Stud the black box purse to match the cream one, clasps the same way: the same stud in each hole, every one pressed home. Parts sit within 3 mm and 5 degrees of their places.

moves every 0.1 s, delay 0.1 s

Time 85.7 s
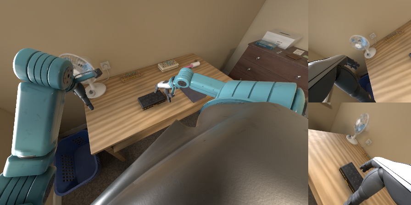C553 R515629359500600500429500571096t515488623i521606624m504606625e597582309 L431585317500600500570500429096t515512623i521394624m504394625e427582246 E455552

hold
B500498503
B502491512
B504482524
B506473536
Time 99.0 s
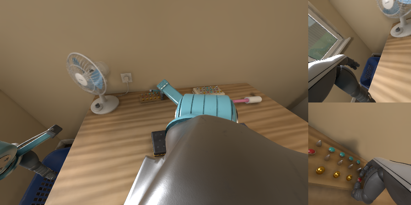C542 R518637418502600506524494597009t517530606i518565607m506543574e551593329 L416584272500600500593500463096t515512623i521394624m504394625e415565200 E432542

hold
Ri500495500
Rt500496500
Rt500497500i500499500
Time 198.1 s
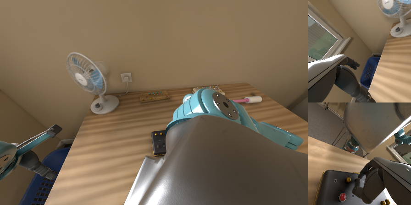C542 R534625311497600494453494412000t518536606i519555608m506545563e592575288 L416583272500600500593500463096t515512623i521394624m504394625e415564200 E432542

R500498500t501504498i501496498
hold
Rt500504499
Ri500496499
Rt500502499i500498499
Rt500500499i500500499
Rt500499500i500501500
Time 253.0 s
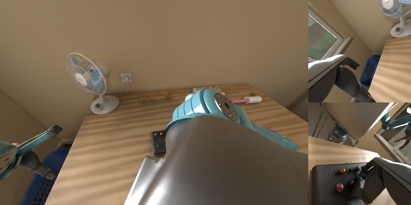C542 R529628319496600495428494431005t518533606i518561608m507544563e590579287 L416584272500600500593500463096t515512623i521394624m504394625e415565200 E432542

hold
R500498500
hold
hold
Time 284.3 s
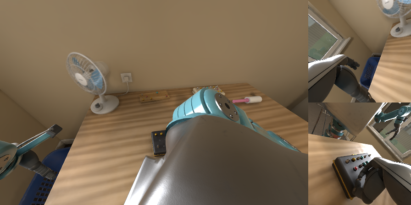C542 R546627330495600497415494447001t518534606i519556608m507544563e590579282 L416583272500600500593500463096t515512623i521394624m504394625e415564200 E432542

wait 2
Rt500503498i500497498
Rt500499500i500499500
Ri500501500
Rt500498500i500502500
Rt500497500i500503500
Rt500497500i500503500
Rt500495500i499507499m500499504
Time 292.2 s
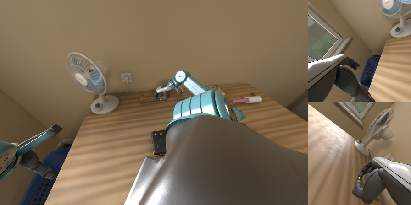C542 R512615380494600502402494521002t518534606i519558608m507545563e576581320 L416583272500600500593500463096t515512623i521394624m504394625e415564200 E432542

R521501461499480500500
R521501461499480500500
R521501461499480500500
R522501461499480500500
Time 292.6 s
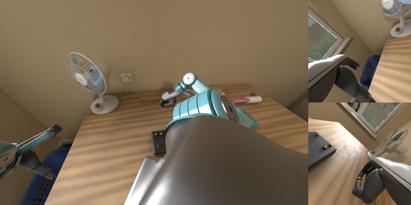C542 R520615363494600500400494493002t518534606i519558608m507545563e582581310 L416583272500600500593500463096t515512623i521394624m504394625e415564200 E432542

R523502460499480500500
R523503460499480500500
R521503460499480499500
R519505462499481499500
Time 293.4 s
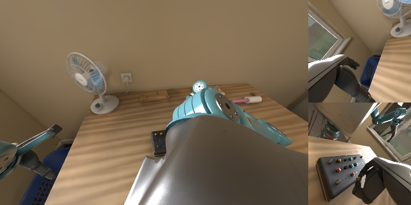C542 R537619334495600497420494440002t518534606i519558608m507545563e590578292 L416583272500600500593500463096t515512623i521394624m504394625e415564200 E432542

R507507487499486500500
R504504493500491499500
R502502497
hold
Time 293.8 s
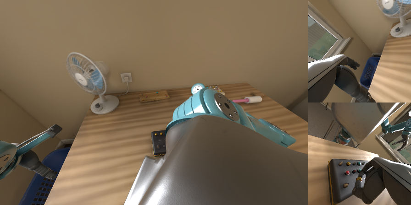C542 R539622329496600496432494427002t518534606i519558608m507545563e591576292 L416583272500600500593500463096t515512623i521394624m504394625e415564200 E432542

hold
hold
R500503500
R499506500
R499507501
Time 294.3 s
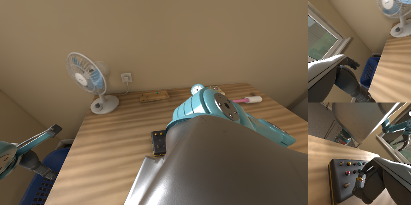C542 R539623329496600496432494427002t518534606i519558608m507545563e591576292 L416583272500600500593500463096t515512623i521394624m504394625e415564200 E432542

R499506501
R500505501
hold
R500501500
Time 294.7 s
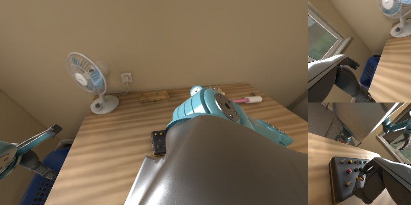C542 R539625329496600496432494427002t518534606i519558608m507545563e590577292 L416583272500600500593500463096t515512623i521394624m504394625e415564200 E432542

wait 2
R500501499
R500502498
R500504498
R500505499
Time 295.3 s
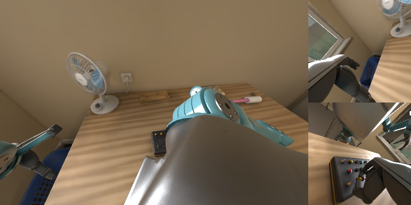C542 R539625329496600496432494427002t518534606i519558608m507545563e590578291 L416583272500600500593500463096t515512623i521394624m504394625e415564200 E432542

hold
hold
R500501500
hold
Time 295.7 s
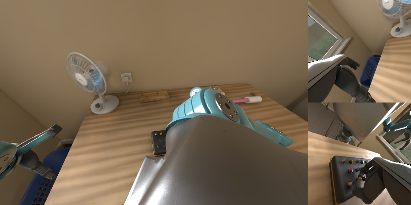C542 R539627328496600496432494427002t518534606i519558608m507545563e590578291 L416583272500600500593500463096t515512623i521394624m504394625e415564200 E432542

hold
R500504500
R499507500
R499506500
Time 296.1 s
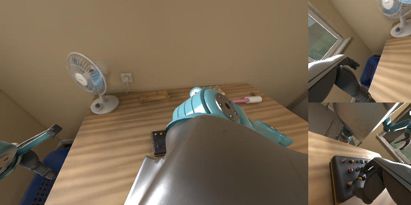C542 R539627329496600496432494427002t518534606i519558608m507545563e590578291 L416583272500600500593500463096t515512623i521394624m504394625e415564200 E432542

R499503500
R499500499
R500497499
R500497499
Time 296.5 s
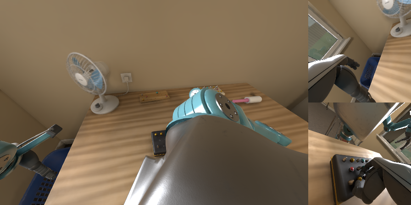C542 R539628329496600496432494427002t518534606i519558608m507545563e589579292 L416583272500600500593500463096t515512623i521394624m504394625e415564200 E432542

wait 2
Rt501502499i500497498
Rt500500499i500500501
Rt500499500i500501500
Rt500498500i500502500
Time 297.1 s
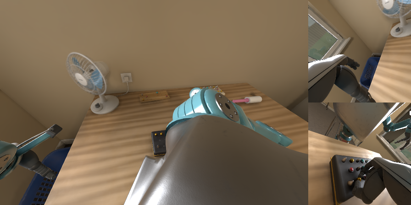C542 R539628328496600496432494427003t518533606i519558608m507545563e590578291 L416583272500600500593500463096t515512623i521394624m504394625e415564200 E432542

Rt500497500i500503499
Rt500497500i500503500
Rt499496500i499505500m500499504
Rt499499500m500499506
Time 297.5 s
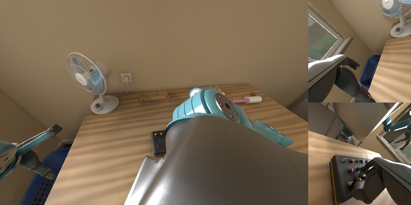C542 R539627328496600496432494427008t518530606i519562608m507545563e590578291 L416583272500600500593500463096t515512623i521394624m504394625e415564200 E432542

Rm500500506
Rm499500506
R500497500m499500505
R500492501m500499504
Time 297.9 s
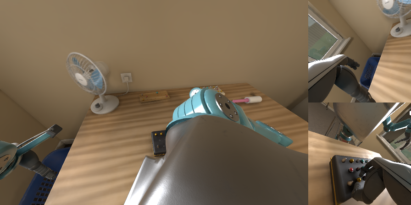C542 R539627328496600496432494427010t517529606i518565608m506544571e590578291 L416583272500600500593500463096t515512623i521394624m504394625e415564200 E432542

R500485501500502500500m500500502
R499479501500507500500
R495478507500512500500
R489480518500516500500
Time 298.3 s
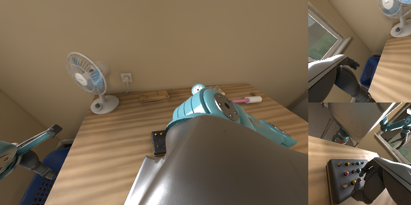C542 R538620329496600496427495432010t517529606i518565608m506544574e591577291 L416583272500600500593500463096t515512623i521394624m504394625e415564200 E432542

R482485529500518501500
R477489537500519501500e493502526
R475494542500519500500
R475498543500519500500
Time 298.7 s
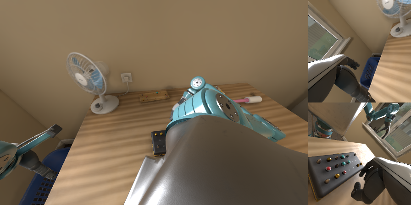C542 R530614342495600497412494453010t517529606i518565608m506544574e589577297 L416583272500600500593500463096t515512623i521394624m504394625e415564200 E432542

R476500543500519500500
R476501542501520500500
R475501543501520500500
R474501543501519500500
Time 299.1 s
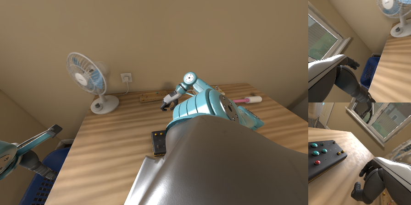C542 R520614360494600498402494479010t517529606i518565608m506544574e584579309 L416583272500600500593500463096t515512623i521394624m504394625e415564200 E432542

R474501544501519500500
R476501544501519500500
R476500544501519500500
R474499543501519500500
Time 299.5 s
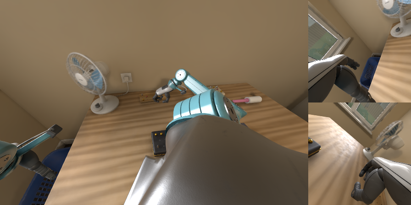C542 R509614378494600499400494506010t517529606i518565608m506544574e577579321 L416583272500600500593500463096t515512623i521394624m504394625e415564200 E432542

R472500543501520500500
R473502544501520500500
R475506545501519500500
R475511543501519500500e477488525
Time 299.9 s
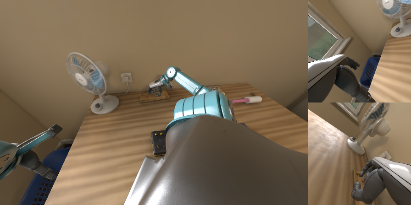C542 R498615396494600501406494534010t517529606i518565608m506544574e568576332 L416583272500600500593500463096t515512623i521394624m504394625e415564200 E432542

R477516539502519500500
R480521534502519500500
R484524527501519500500
R487524521501520499500
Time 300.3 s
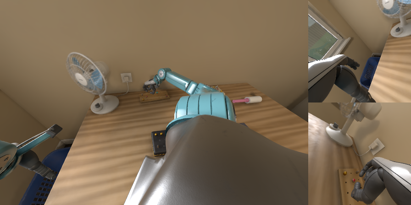C542 R489621412495600503419494558010t517529606i518565608m506544574e558572342 L416583272500600500593500463096t515512623i521394624m504394625e415564200 E432542

R490521515501517499500
R493517510501513500500
R497513505501509500500
R499507502
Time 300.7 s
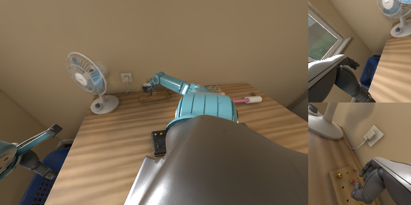C542 R485629418496600504434495575010t517529606i518565608m506544574e551574344 L416583272500600500593500463096t515512623i521394624m504394625e415564200 E432542

hold
hold
hold
R498507499
R496513499
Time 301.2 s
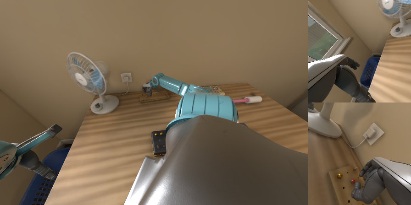C542 R485630418496600505435494576010t517529606i518565608m506544574e550575344 L416583272500600500593500463096t515512623i521394624m504394625e415564200 E432542

R497515500
R500512500
R501509500
R500506501
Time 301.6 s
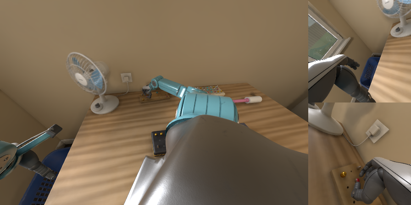C542 R484636418497600504435494576010t517529606i518565608m506544574e548577343 L416583272500600500593500463096t515512623i521394624m504394625e415564200 E432542

R500504501
hold
hold
R500501499
R499501498
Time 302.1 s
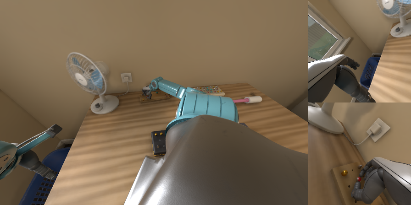C542 R484637418496600505435494576010t517529606i518565608m506544574e547578343 L416583272500600500593500463096t515512623i521394624m504394625e415564200 E432542

R499501498
hold
Rt501499501
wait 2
Rt500504501i500494500
hold
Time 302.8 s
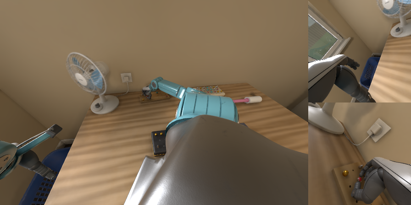C542 R484637418496600505435494576009t517530606i518565608m506544574e547578343 L416583272500600500593500463096t515512623i521394624m504394625e415564200 E432542

Ri500494499
Rt501502500i501494500
R500499500t500498499i500499499
R500493500t501500499i501498498m500500499
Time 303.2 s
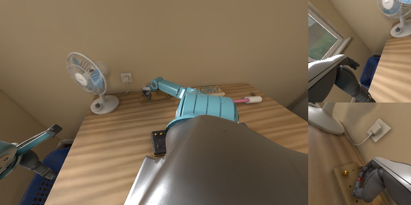C542 R484637418497600504435494576003t517533607i518559608m506544574e547578343 L416583272500600500593500463096t515512623i521394624m504394625e415564200 E432542

R500484499500497500500t501503498i501496497m500500497
R500473498500493501500t500502499i500498499
R502466495500488500500i500498500m500500497
R504460489500483500500m500500497
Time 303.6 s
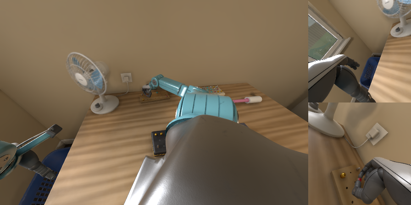C542 R484631417496600504432494573003t518533606i519558607m506544571e550575344 L416583272500600500593500463096t515512623i521394624m504394625e415564200 E432542

R506461477500481500500t500501500i501497499m500500497
R509470462499480500500t500502499m500500497
R513482453499480500500t500503499i500496498m500500497
R514492450500480500500i500495498m500500497
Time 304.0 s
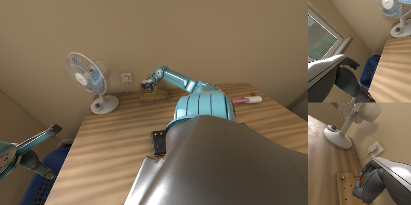C542 R486616408495600504415494553002t518534606i519558608m506544568e559570342 L416583272500600500593500463096t515512623i521394624m504394625e415564200 E432542

R513498448499481500500t500503498i501495497m500500497
R512500447499481500500t500504498i501494497
R512500446499480500500t500505498i501493497m500501498
R513501445499480500500
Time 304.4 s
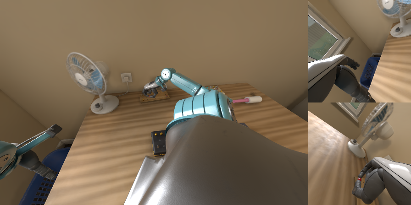C542 R492614386494600503404494528002t518534606i518558608m506544564e569576331 L416583272500600500593500463096t515512623i521394624m504394625e415564200 E432542

R513501446499480500500
R512501447499480500500
R511501447499480500500
R511501447499480500500
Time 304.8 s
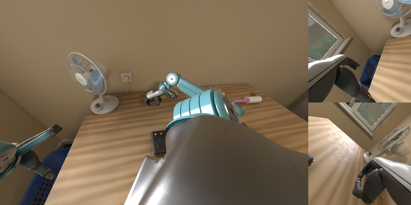C542 R497614364494600501400494499002t518534606i518558609m506545563e577579320 L416583272500600500593500463096t515512623i521394624m504394625e415564200 E432542

R511501446499481499500
R511502446499481499500
R510504447498480500500
R509507450498480500500
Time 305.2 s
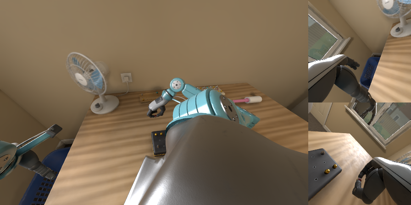C542 R502614341494600500404495471002t518534606i518558609m506545563e583579310 L416583272500600500593500463096t515512623i521394624m504394625e415564200 E432542

R508510454499480500500
R507513461499480500500
R506514469499483500500
R504512478499487500500
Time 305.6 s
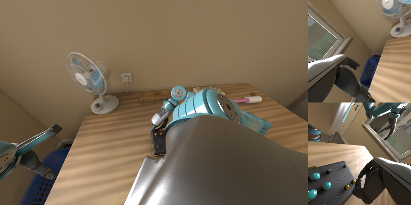C542 R506618322495600497417494445002t518534606i518558609m506545563e586578304 L416583272500600500593500463096t515512623i521394624m504394625e415564200 E432542

R502508487500491500500
hold
R500501499
hold
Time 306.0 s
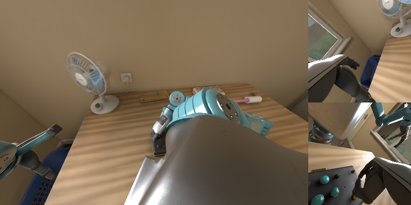C542 R507621316495600497425494434002t518534606i518558609m506545563e587578303 L416583272500600500593500463096t515512623i521394624m504394625e415564200 E432542

hold
R500503499
R499507497
R499508497
R500506499
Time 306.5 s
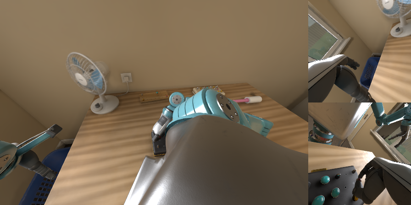C542 R507623315495600496425494434002t518534606i518558609m506545563e587579302 L416583272500600500593500463096t515512623i521394624m504394625e415564200 E432542

R500504500
R500503500
R500502500
hold
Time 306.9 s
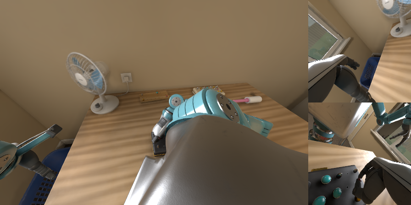C542 R507625315495600496425494434002t518534606i518558609m506545563e587579302 L416583272500600500593500463096t515512623i521394624m504394625e415564200 E432542

hold
R500501501
R500503501
R500504501
R500504500
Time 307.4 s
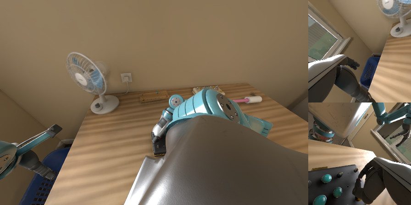C542 R507625315495600496425494434002t518534606i518558609m506545563e586579302 L416583272500600500593500463096t515512623i521394624m504394625e415564200 E432542

R500503500
hold
hold
hold
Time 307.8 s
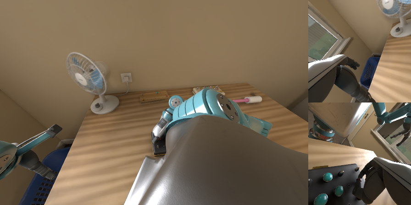C542 R507627315495600496425494434002t517534606i518558609m506545563e586580302 L416583272500600500593500463096t515512623i521394624m504394625e415564200 E432542

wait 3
R499500499
hold
hold
R500503500
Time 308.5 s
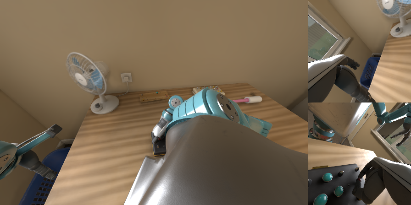C542 R507627315495600496425494434003t517533606i518557609m506545563e586580302 L416583272500600500593500463096t515512623i521394624m504394625e415564200 E432542

R500507500
R499507500
hold
R499500500
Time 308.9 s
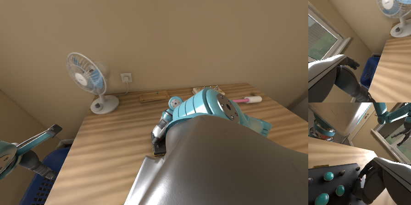C542 R507628315495600496425494434003t518533606i518557608m506545563e586580301 L416583272500600500593500463096t515512623i521394624m504394625e415564200 E432542

R499497500
R499497500
hold
hold
Rt500503499i501497498
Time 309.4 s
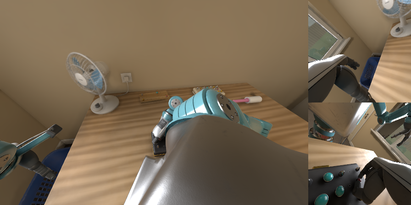C542 R507627315495600496425494434003t518533607i518557609m506545563e586580301 L416583272500600500593500463096t515512623i521394624m504394625e415564200 E432542

Rt500500499i500500501
Rt500499500i500501500
R499499501t500498500i500502500
Rt500497500i500503499
Rt500497501i500503500
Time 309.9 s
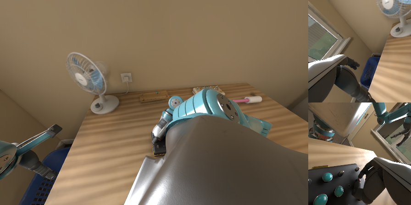C542 R506627315495600496425494434005t518531607i518559609m506545563e586580302 L416583272500600500593500463096t515512623i521394624m504394625e415564200 E432542

Rt500496500i499506500m500499504
Rt500499499m500498507
Ri499503499m500498507
Rm500500506
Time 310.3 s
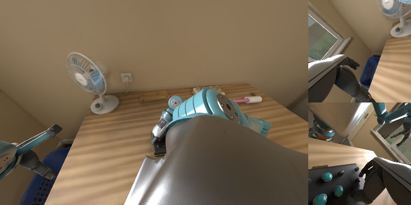C542 R506627315495600496425494434011t518528607i518564608m506543568e586580302 L416583272500600500593500463096t515512623i521394624m504394625e415564200 E432542

R500497500t500501500m500501504
R500492500m500501503
R499485500500502500500
R499479502500507500500
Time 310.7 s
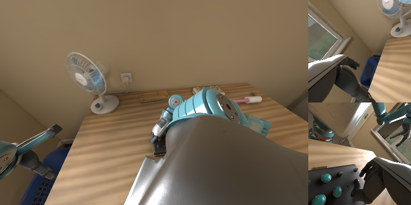C542 R506625316495600496425494435010t518529607i517565608m506543573e586579302 L416583272500600500593500463096t515512623i521394624m504394625e415564200 E432542

R497476510499512500500m500500501
R494478523499517500500
R489484536500519500500
R486493545500519500500
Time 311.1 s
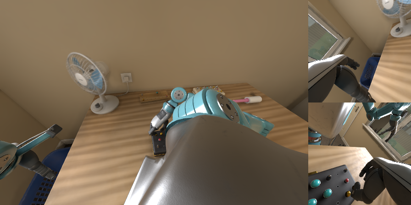C542 R504615322495600497413494450010t518529607i517565608m506543574e587578303 L416583272500600500593500463096t515512623i521394624m504394625e415564200 E432542

R485498549500519500500
R485499550500520500500
R486499550501520500500
R487500548501520500500
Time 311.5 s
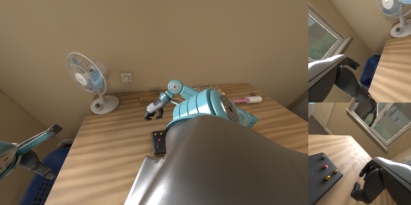C542 R498614342494600498403494477010t518529607i517565608m506543574e582580312 L416583272500600500593500463096t515512623i521394624m504394625e415564200 E432542

R487502548501520500500
R486503549501519500500
R484502550501519500500
R483501550501520500500e483494525
